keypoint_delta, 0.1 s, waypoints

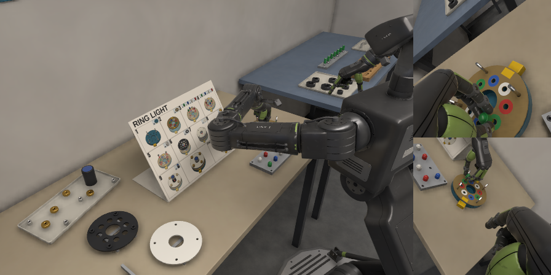R 555 575 1177, -1 100 -1, -98 -1 22, 72, tips 15 -12 123, 15 105 124, 7 44 75, -10 40 66, -21 39 60. L 227 717 1166, 0 100 0, -55 0 -84, 8, tips 15 -34 124, 24 -57 125, 6 -59 125, -10 -42 58, -22 -41 52. Base. Camera 1614, -1 55 83, 100 2 0

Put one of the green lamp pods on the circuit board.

R500500500505500499496500502t501500500i500500501m500500500r500500500l500500500 L500501500505500507496500493t499494498i499503500m500505498r500501501l501500501 B500500500
